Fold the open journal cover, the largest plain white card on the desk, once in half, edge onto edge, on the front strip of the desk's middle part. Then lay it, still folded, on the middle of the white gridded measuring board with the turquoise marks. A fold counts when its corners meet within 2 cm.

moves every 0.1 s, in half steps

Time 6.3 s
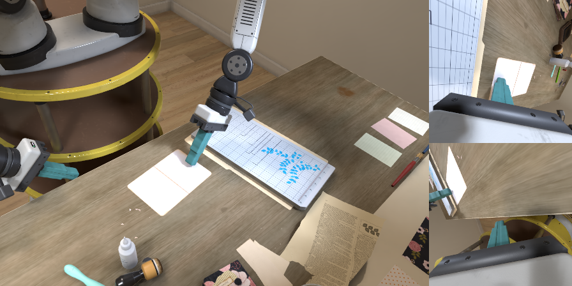C544 R427665382557571542443571458000e361533353 L498658391463582456447442438000e525529472

L413504550501510502500
L409504541500512500500
L408504531500514500500
L422504516501514502500
L443504506501512502500
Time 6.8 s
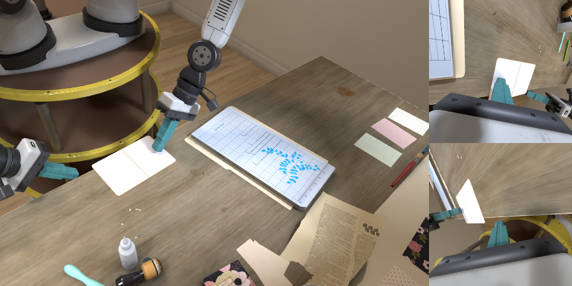C544 R427665382557571542443571458000e361533353 L474658402458582460440442445000e525529472

L468504501
hold
L495504502
hold
R504500505
R526504523
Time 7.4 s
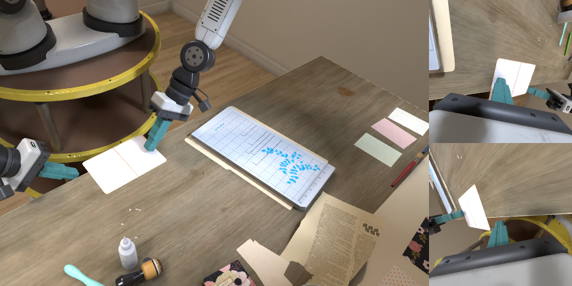C544 R427665383557571542443571458000e361533353 L470658402457582462439442446000e525529470

R544504539
R535480533
R518450516 L498504501
R518438511 L503504497
R530440508 L509504487
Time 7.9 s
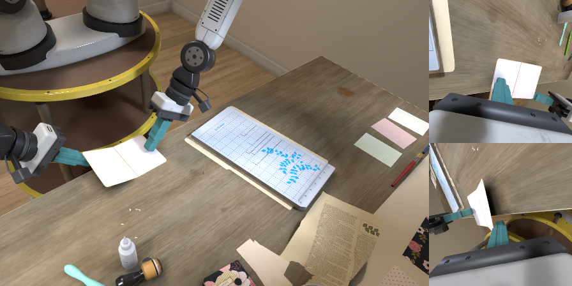C544 R436657389557571542443570458000e363528355 L470658402456582462439442446000e525529469

R555450490 L525504469
R580460473 L542504452
R592470465499500503500 L550504445
R593478469496500506500 L547504448
R591486472493498508500 L529504467
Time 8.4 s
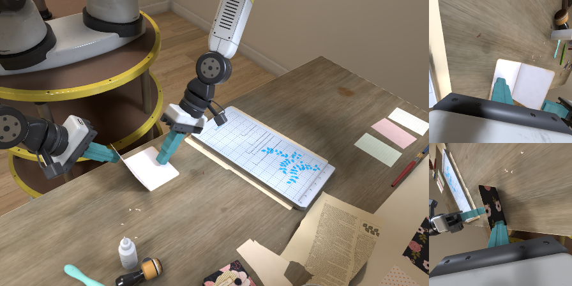C544 R457647382554573541441568457000e382518359 L480658390456581462439442446000e523529463

R585494479491494509500 L510502489
R566504494490494511500 L502498499
R547512507488496512500 L502494504
R531516510488496512500 L515492518
R521518508490496511500 L530490532
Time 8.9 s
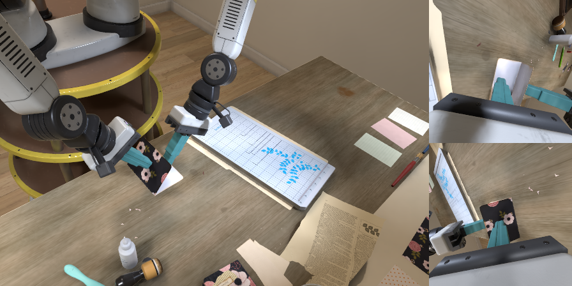C544 R473648381545581537437559449000e404514365 L482657389456582462439442446000e523528464

R515522504490496511500 L532488551498500501500
R512524501488496512500 L521484565494500505500
R505524496488498512500 L495480577492498510500
R499522492490498511500 L466480584489496514500
R493514490491498509500 L448486583489496514500
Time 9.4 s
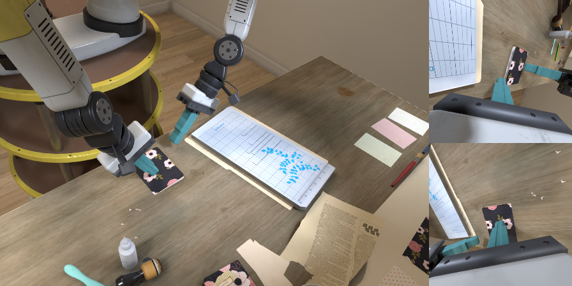C544 R476655380534589530433545441000e417514370 L485653408452576456444435449000e527529487

R491506491493500508500 L444490574488496512500
R492502493 L463494543493498508500
L487498515497500503500
hold
hold
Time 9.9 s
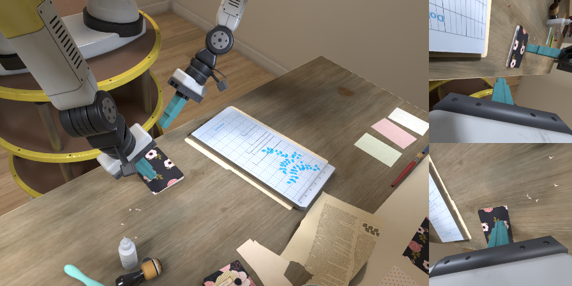C544 R475656378530591527432541439000e420513372 L477652418449571451449429452000e529534502

hold
hold
R496498502
R496500502 L497500499
R496500500
hold
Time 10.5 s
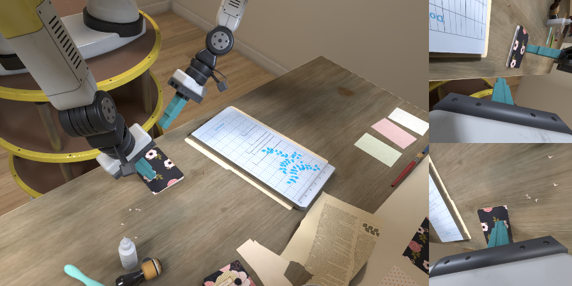C544 R475656378530591527431541440000e420513372 L477652418449571451449429452000e529534502

hold
hold
R499504503 L488502503499500503510
R499510503 L481506506495498504520
R498512501 L476510506494498505500
R496510502 L475510507494498507527
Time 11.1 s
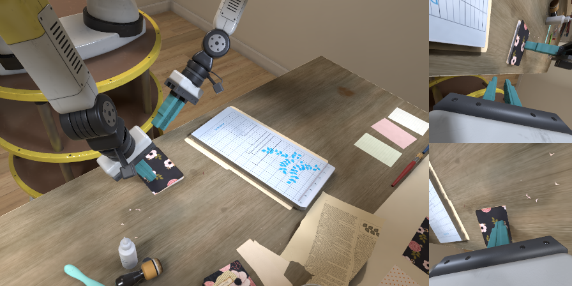C544 R475659379530591527431541440000e420515371 L473654419446567449452426454029e531539505

R486504513 L477512504494498507500
R473502528 L481516502492498506508
R459502545 L486518498492498506500
R450502555 L489520496494498507504
R454502549 L494516496496498506500
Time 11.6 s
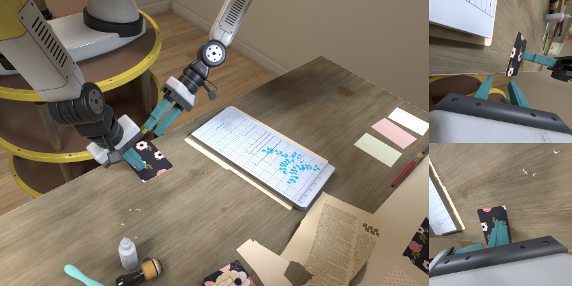C544 R466659389531591527431541439000e413515368 L470659419443560444458420457042e534553512

R466502535 L497512497497498503500
R480502520 L497506499498500501500
hold
hold
hold
L479500483500502500500
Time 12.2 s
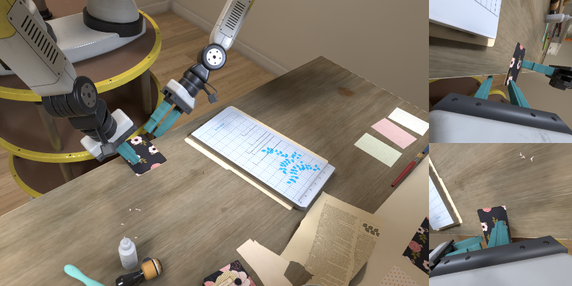C544 R463659392531591527431541440000e409515366 L470660418443559443459419458042e534557513

L461500467500506500500
L461496467
L471492476
L483494488
hold
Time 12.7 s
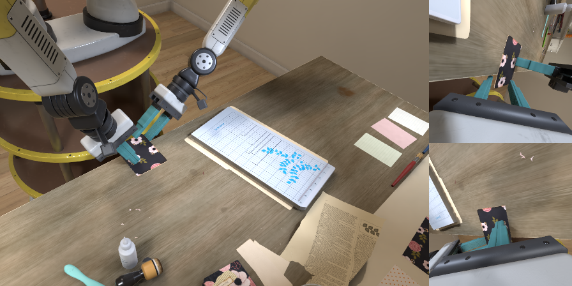C544 R463659392530591527431541440000e409515366 L462659411441559444458419459042e536560504

hold
L500498500500500500460
L500498500500500500460
L498500501499500498460
L498500501
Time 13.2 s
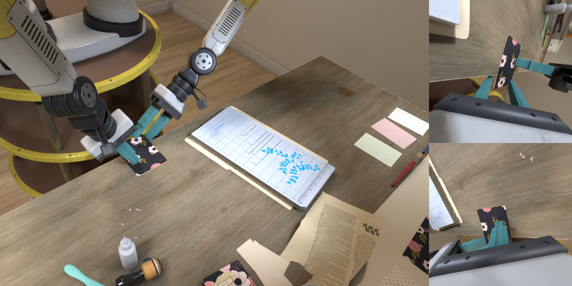C544 R463659392530591527431541440000e409515366 L462659411442559444457419460039e536560504

L498498501500500500500
L498498501500500500472
hold
hold
hold
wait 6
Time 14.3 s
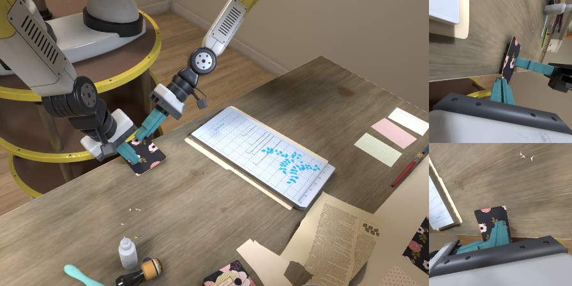C544 R463659392530591527431541440000e409515366 L462659411442559444457419460002e536560504

R489480494 L500494500
R477458484 L503484501
R467440471 L506462504502498499500
R459432459498500501513e482432563 L511440504
R453434449497500503500 L520422504500496500500
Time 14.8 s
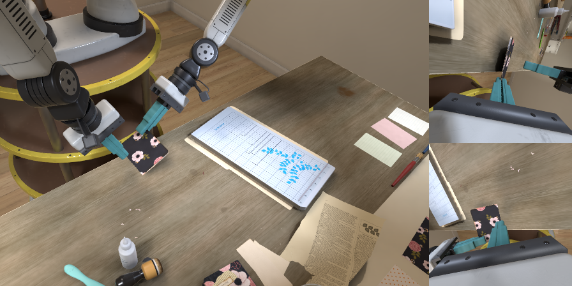C544 R456647386530592526431540439000e404502376 L464651412443560444457420458002e534550505

R451440445497498503522 L528414505502496499500
R448444443498498505500 L547422503502496499500
R447446441496500506517 L566436501501494497500
R454452448 L583456500501494497500
R463462457497500503503 L591472498502494499500e477458502
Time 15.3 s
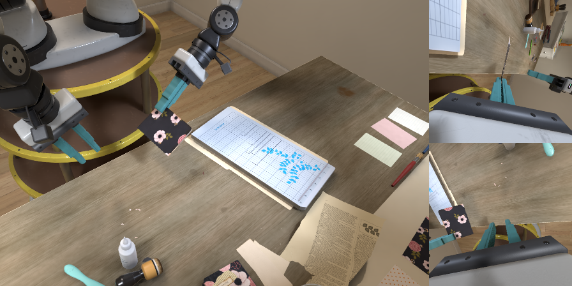C544 R444633372527593524430536438027e397491388 L477634412446562443458422455002e524526511

R473474469 L598484497502492499500e487474495
R480482480499500503500 L599488497501492497500e493486494
R489490490 L598490497501494497500
L598492497503494497500
L598496497503494497500
